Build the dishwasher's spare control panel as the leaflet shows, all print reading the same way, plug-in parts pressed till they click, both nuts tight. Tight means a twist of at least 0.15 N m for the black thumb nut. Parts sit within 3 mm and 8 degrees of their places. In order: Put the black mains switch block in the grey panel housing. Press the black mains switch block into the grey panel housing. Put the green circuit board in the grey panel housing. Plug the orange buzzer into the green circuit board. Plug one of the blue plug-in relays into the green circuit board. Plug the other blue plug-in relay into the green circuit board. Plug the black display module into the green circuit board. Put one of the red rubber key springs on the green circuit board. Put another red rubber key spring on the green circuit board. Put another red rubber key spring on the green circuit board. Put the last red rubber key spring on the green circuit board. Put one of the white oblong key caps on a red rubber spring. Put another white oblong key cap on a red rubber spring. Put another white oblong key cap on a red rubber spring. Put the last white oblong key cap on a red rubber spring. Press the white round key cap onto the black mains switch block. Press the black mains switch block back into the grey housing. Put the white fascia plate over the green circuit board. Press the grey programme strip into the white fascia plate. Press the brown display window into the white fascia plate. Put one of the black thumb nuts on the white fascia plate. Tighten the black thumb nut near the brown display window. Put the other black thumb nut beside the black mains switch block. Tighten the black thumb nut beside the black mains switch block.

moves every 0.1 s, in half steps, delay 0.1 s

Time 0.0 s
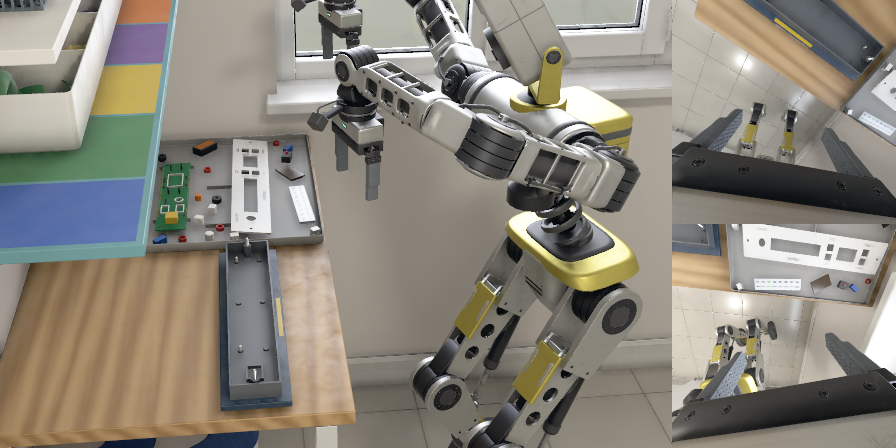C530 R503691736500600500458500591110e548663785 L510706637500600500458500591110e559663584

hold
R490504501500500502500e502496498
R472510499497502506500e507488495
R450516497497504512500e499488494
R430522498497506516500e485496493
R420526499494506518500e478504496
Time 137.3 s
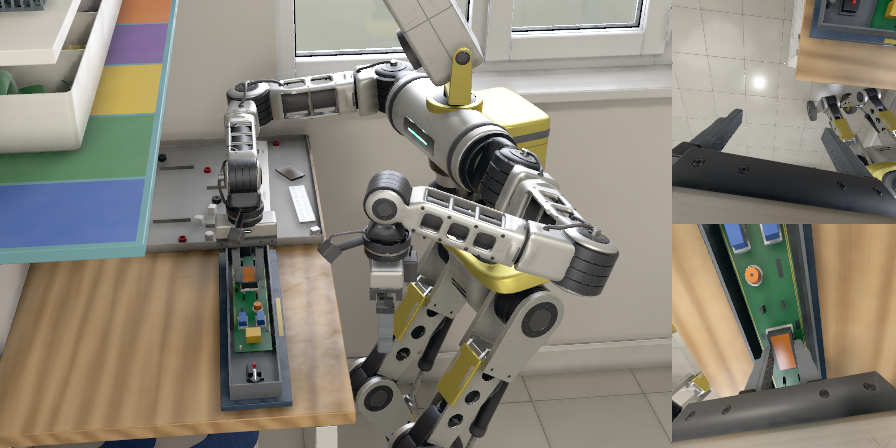C530 R459760643500600500401500488029e457703715 L519721552500600500503500600110e588689545

R500498500
hold
R500498500500500500509
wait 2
R500500500
R500500500500500500509
R500498500
hold
R500496500
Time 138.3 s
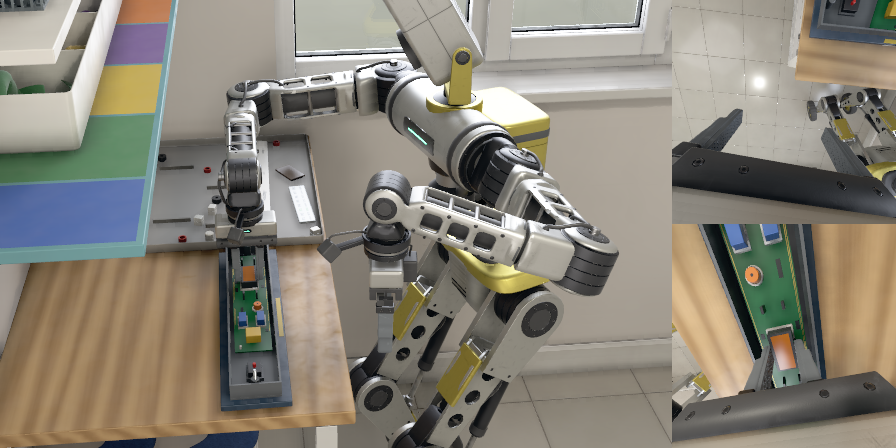C530 R459760643500600501401500488030e457702715 L519721552500600500503500600110e588688545

R500494500
hold
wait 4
R500502500
R500504500
R500506500
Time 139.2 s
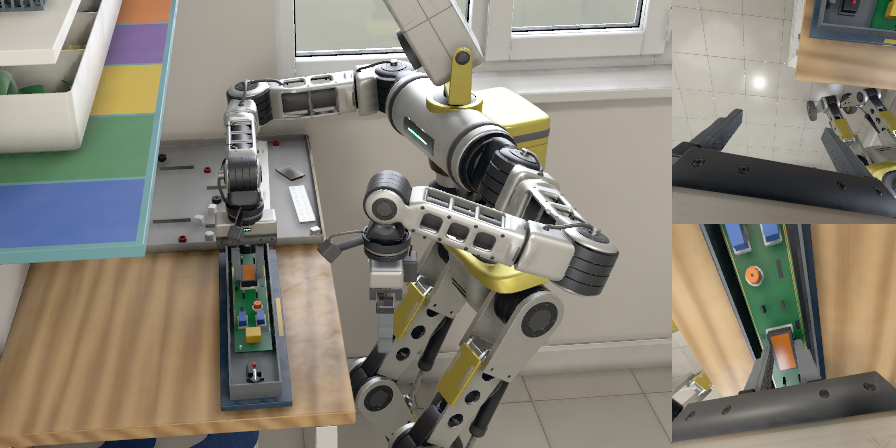C530 R459759643500600501401500488030e457702715 L519721552500600500503500600110e588688545

R500506500
R500504500
hold
hold
R498502498500500500515
R498500498500500500507
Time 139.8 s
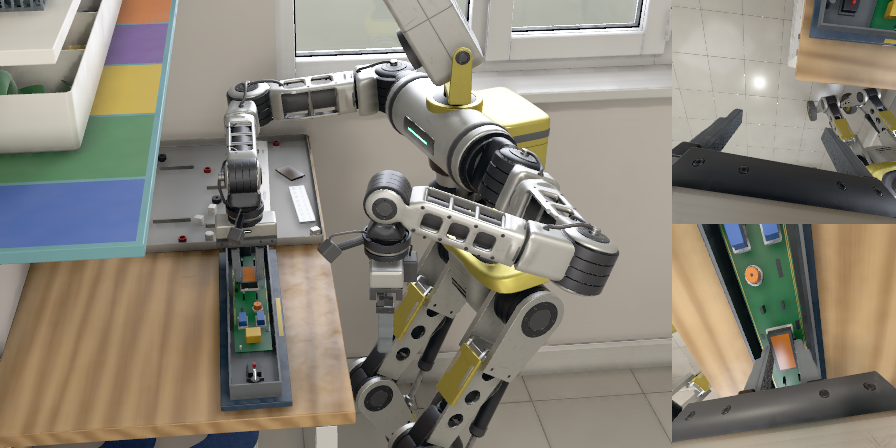C530 R459760643500600501401500488030e457703715 L519721552500600500503500600110e588688545

R500500498
hold
hold
hold
R502482500
R502462502e498474502
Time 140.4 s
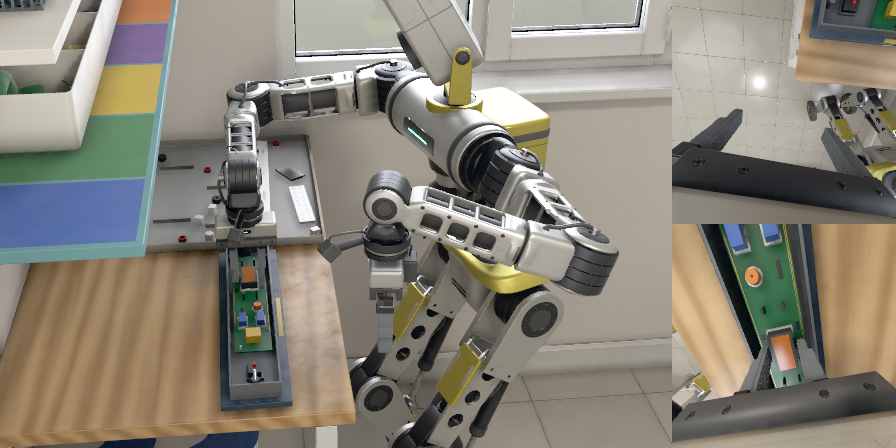C530 R460759643500600501401500488037e457702714 L519721552500600500503500600110e588688545

R498444518502500500500
R492438539504500500497
R487450559504500500500
R485468575506500501500
R486484583508502501500
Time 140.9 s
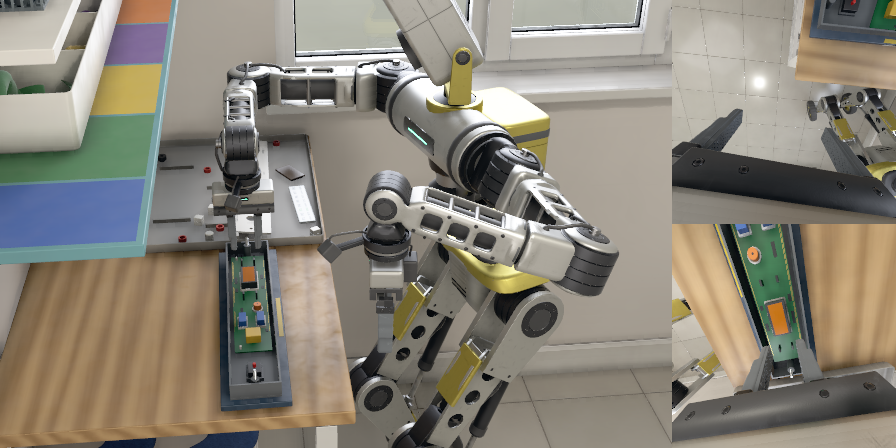C530 R458746652500600503401500488034e456695721 L519721552500600500503500600110e588689545

R486494587508502501497
R486500587506500501507
R486502587506500501500e517494574
R486504589506500499500
R486502589506500499500
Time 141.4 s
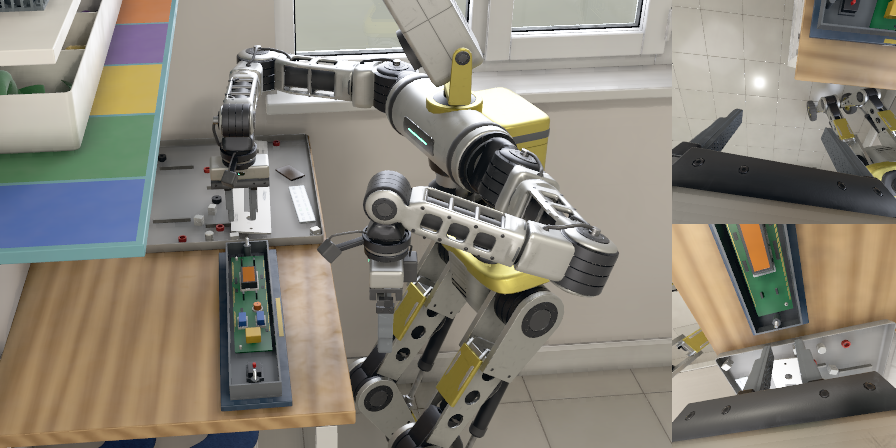C530 R454745676499600509401500489031e459694741 L519721552500600500503500600110e588689545

R486498589506502501500
R486494587508502501497
R484496587508500501507
R484502587506500501500
R488502585506502501500
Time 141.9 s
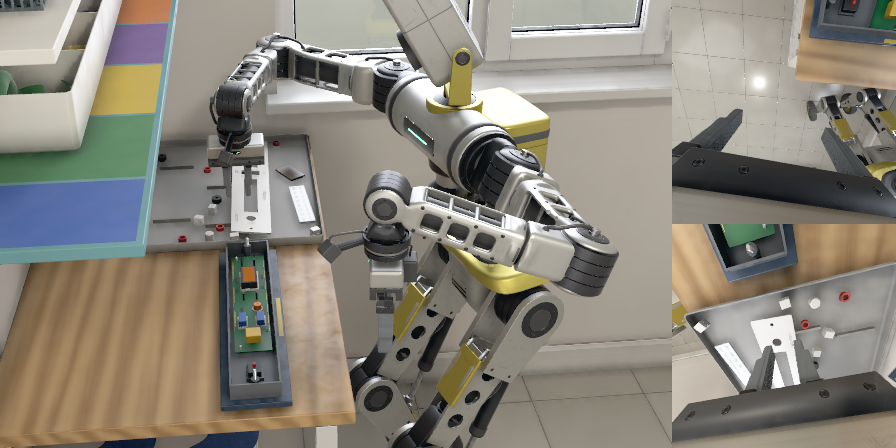C530 R450745703499599515401500489028e470695764 L519721552500600500503500600110e588689545

R492498584506500501500
R504496589508500501500
R516498594508502501497
R520502592506502501500
R518504588508500501500
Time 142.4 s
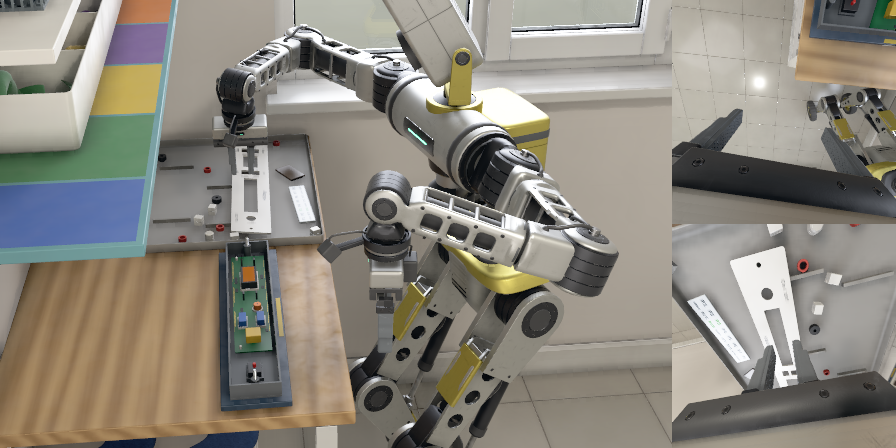C530 R452745727498598520400500490025e486695780 L519721552500600500503500600110e588689545

R516506586508500501500
R516506586508500501500
R518504588506502501500
R518500590506502501503
R518498588508500501500e572504527
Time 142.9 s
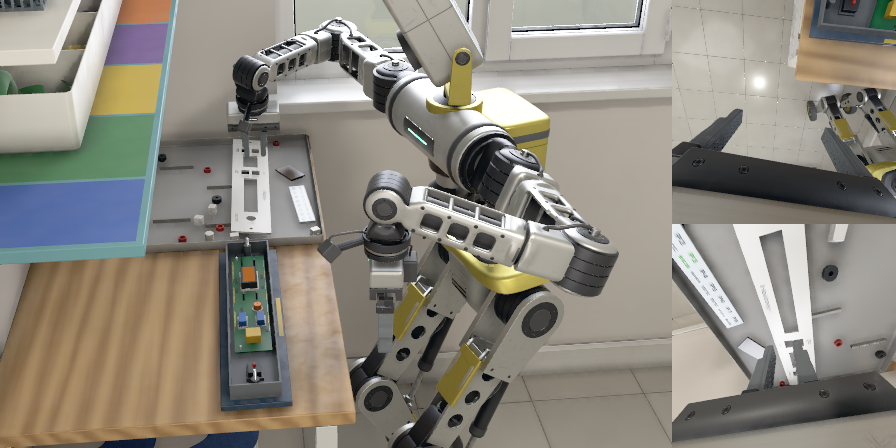C530 R456746749498597525400500491025e502695789 L519721552500600500503500600110e588689545

R518496584508500501496e568508520 Le498504498
R518496584508502501500
R516500586506502501500
R516510586506500499500
R514514586504500500500
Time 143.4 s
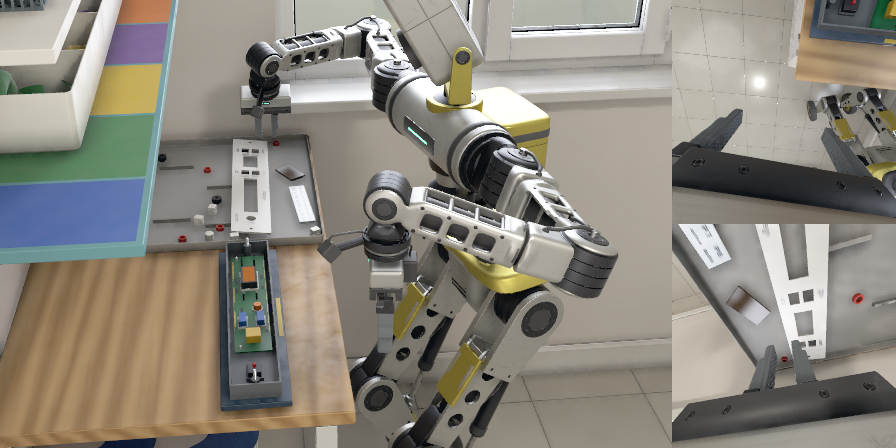C530 R461745772498595531400500492022e521696794 L519721552500600500503500600110e587689545

R512518585
R511522581e546502500
R507534575e532504501
R502544566e522504500 Le498500500
R499542550
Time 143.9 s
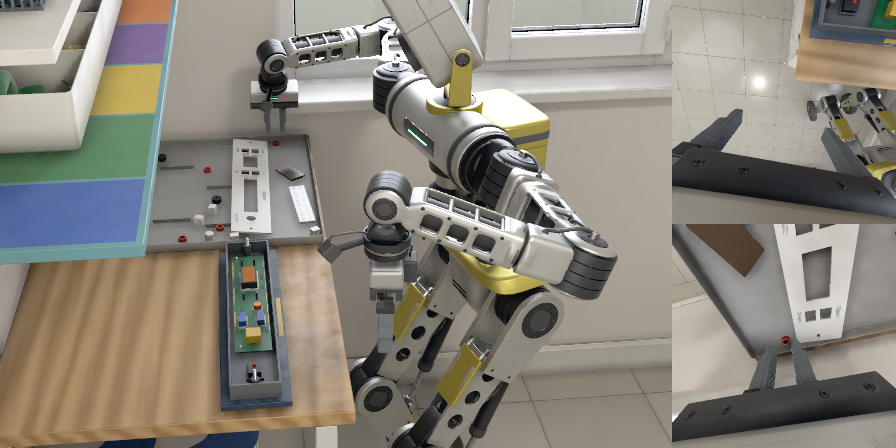C530 R464753794498595532400501492022e534696795 L520721552500600500503500600110e587690545

R499536532
R499522516
hold
hold
hold
hold
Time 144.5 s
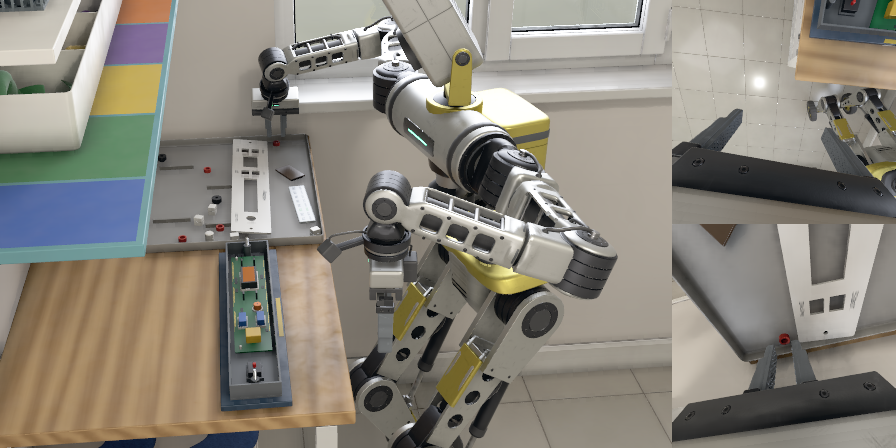C530 R464759800498595533400500492022e535696795 L519721552500600500503500600110e587690545

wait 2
R500504502
R498508504
R497510506
R499512506
R499516506
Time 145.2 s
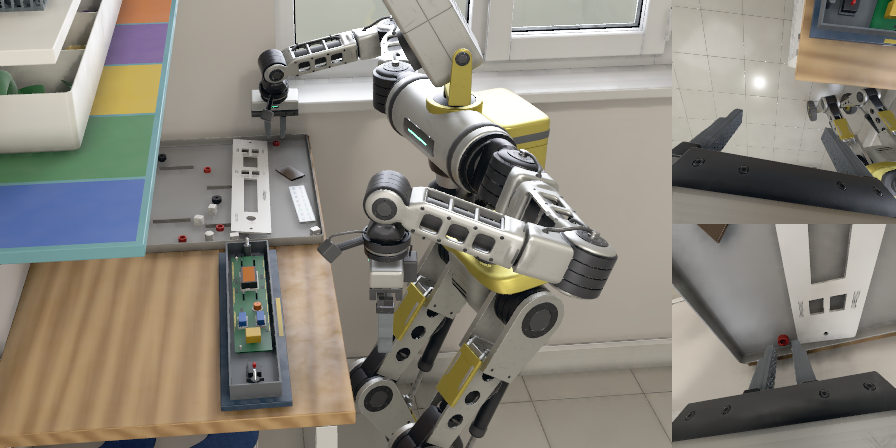C530 R463761801498595533400500492022e535696795 L519721552500600500503500600110e587690545

R499518506
R499518508
R499518508
R499514506
R500508502
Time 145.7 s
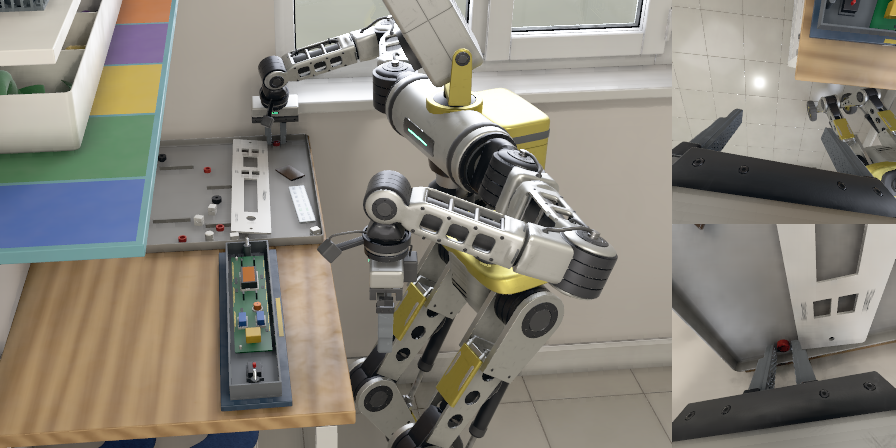C530 R463766803498595533400500492022e534696795 L519721552500600500503500600110e587690545

R500504500
R500502500
hold
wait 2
R500500500500500500478
hold
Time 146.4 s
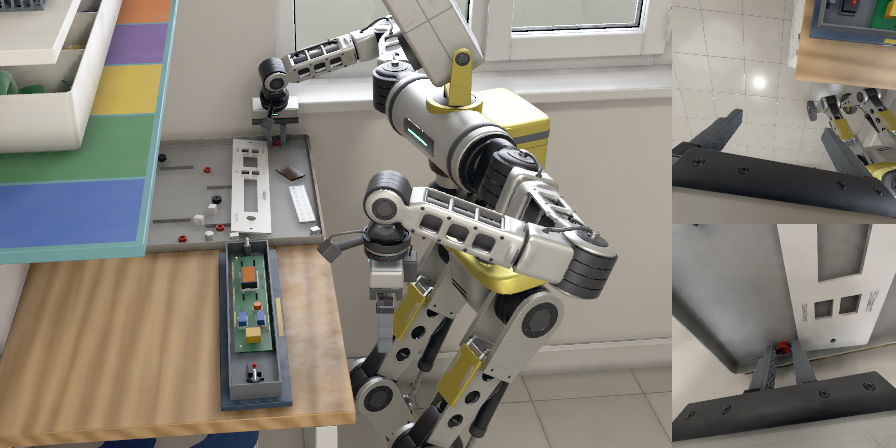C530 R463766803497595533400500492022e534696795 L519721552500600500503500600110e587690545

hold
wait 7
R499482494e504506500
R499462484
R501444468
R504438454
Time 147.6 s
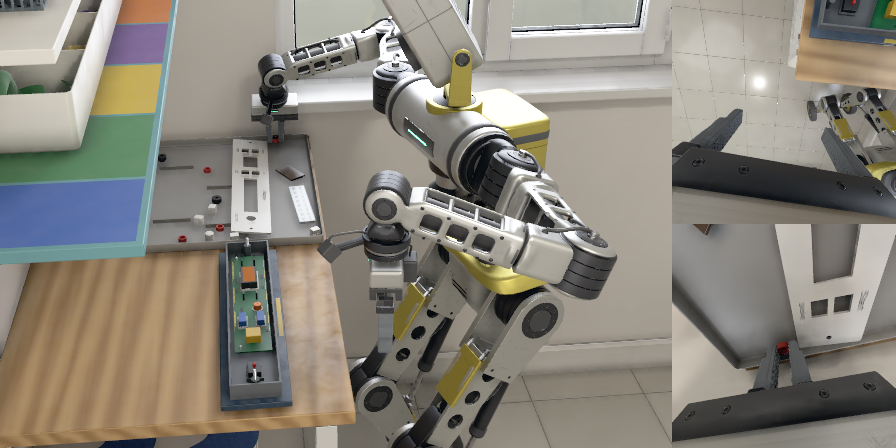C530 R463762801497595533400500492015e534697795 L519721552500600500503500600110e587690545

R503444442
R500454436e482502500
R495464425e468506501
R491470417e456504500
R490480415e446502497
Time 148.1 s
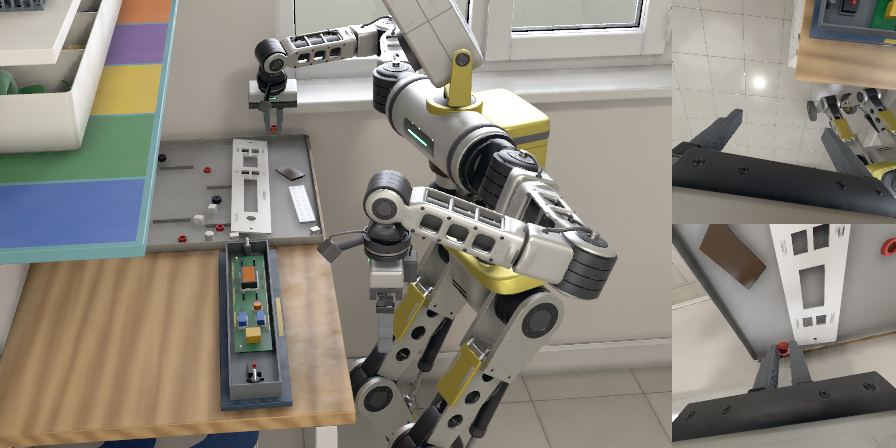C530 R463748785497594533400500492015e531696795 L519721552500600500503500600110e587690545

R488490415
R488496415
R488498415
R484500416500498500500
R480500416
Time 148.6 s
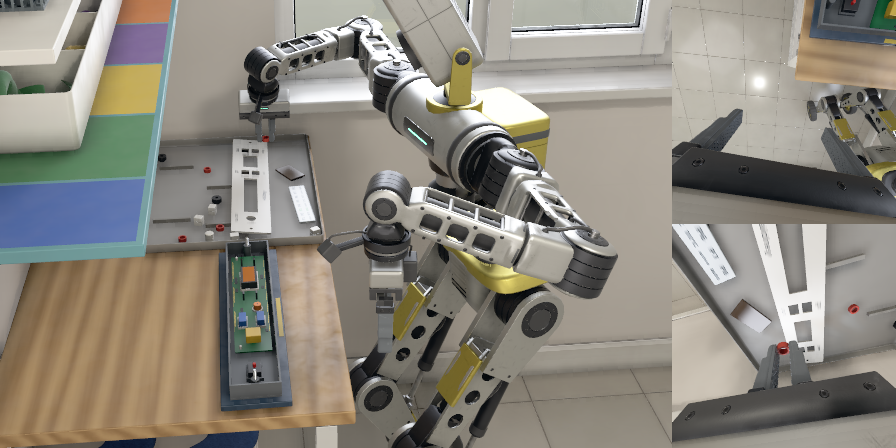C530 R459745760497594533400500492015e510696792 L519721552500600500503500600110e587689545

R480498414
R480498414
R482498414
R482498416
R482496414498498500500e427492443 Le500502500
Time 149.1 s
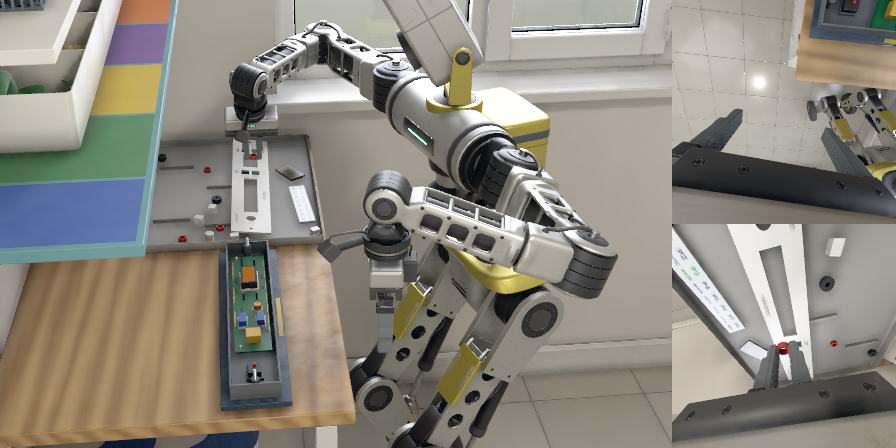C530 R454745739497594533400500491015e491696783 L519721552500600500503500600110e587689545

R480496414
R482496416
R488498417
R498502411e446484427
R508506408500498500500e453466425
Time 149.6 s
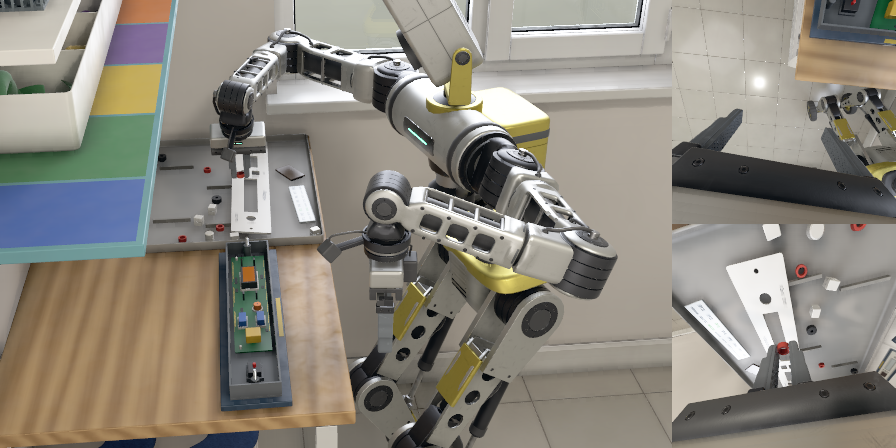C530 R449744713497594533400500490015e469693762 L519721552500600500503500600110e587690545

R508504410e459468422 Le502496500
R506502412e463472418
R506502412e469476417
R508502412e475488417
R510504411498498500500e480498416
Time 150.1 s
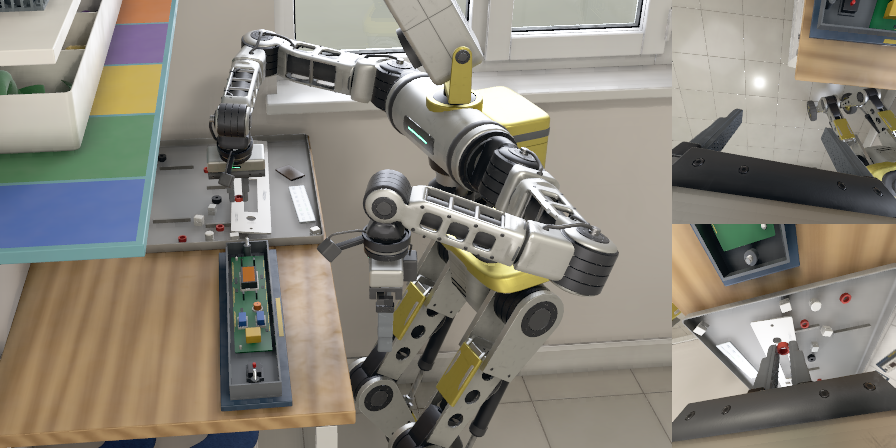C530 R451745688497594533401500489015e459686739 L520722552501600500503500600110e588689545

R510506411
R510504413
R508504414
R507520420
R506540432
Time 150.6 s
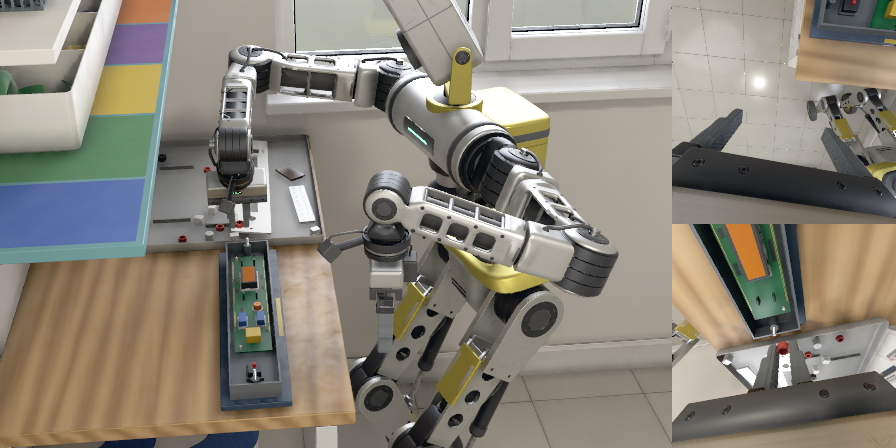C530 R454746664497594533401501489015e457688716 L519721552500600500503500600110e588689545

R504548460
R499544488
R500526502
R500508502
R500500500
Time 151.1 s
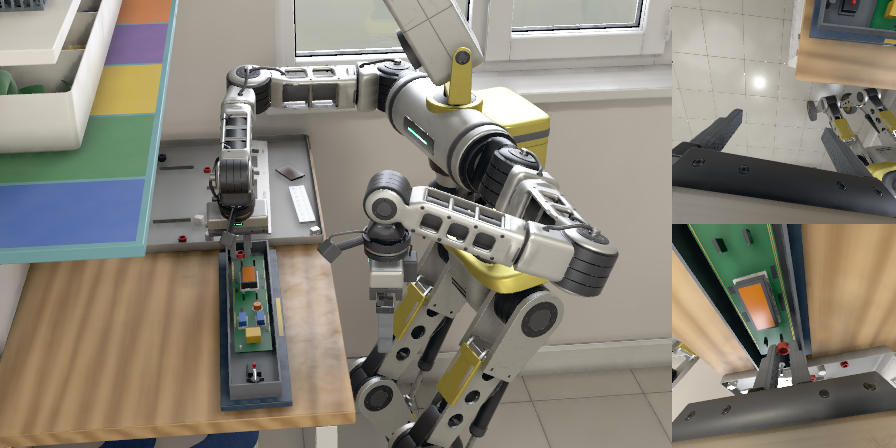C530 R454756657497595532401501489015e457693711 L519721552500600500503500600110e588689545

hold
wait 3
R502504502500498500500
R504506502
hold
R500502500
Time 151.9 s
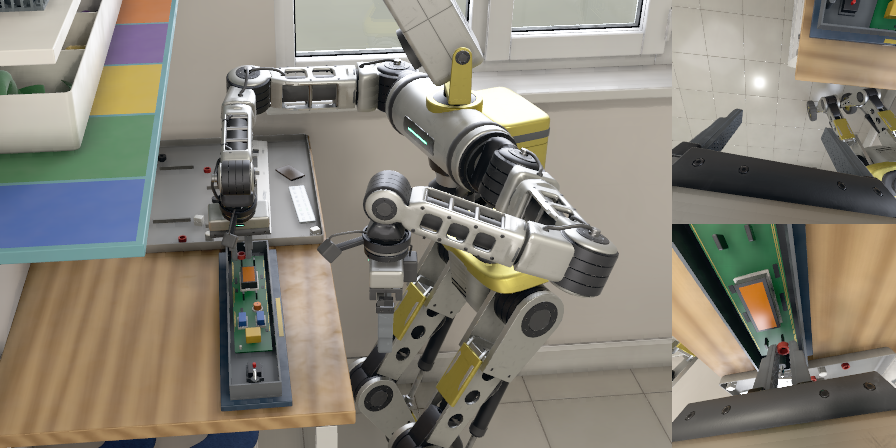C530 R455757658496595532401500488015e457693711 L519721552500600500503500600110e588689545

hold
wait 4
R500502500e500494496
R500504500
R500506500
R500508502
